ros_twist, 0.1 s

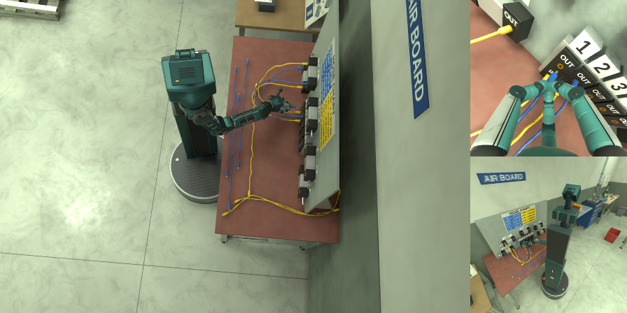R -37 550 122, 6 83 -55, 100 -1 8, 0, tips 0 -9 154, 5 3 153, -8 5 154. Base. Camera 805 -21 2122, -29 9 -95, 22 98 3

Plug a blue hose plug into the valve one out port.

twist: {linear: {x: 0.009, y: 0.016, z: -0.025}, angular: {x: 0.00, y: 0.00, z: 0.00}}
gripper: {position: 0.000}
thumb: {thumb_x: 0.000, thumb_y: 0.000, thumb_z: 0.000}
index: {index_x: 0.000, index_y: 0.000, index_z: 0.000}
middle: {middle_x: 0.000, middle_y: 0.000, middle_z: 0.000}
cmd_vel: {linear: {x: 0.000, y: 0.000}, angular: {z: 0.00}}
